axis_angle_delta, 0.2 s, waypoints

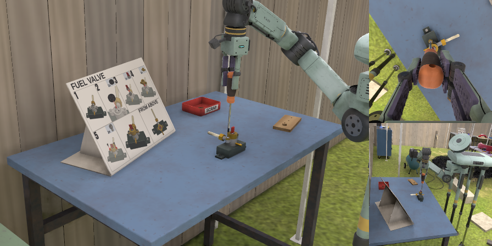R 554 272 253, 0 0 -100, 95 -30 0, 31. Base. Camera -384 1311 631, 70 -63 -35, -66 -75 3

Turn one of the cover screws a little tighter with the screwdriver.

position: 0.0 0.0 -0.1; rotation: 0.00 0.00 1.00 15.5; gripper: 0.0
base: 0.0 0.0 0.0
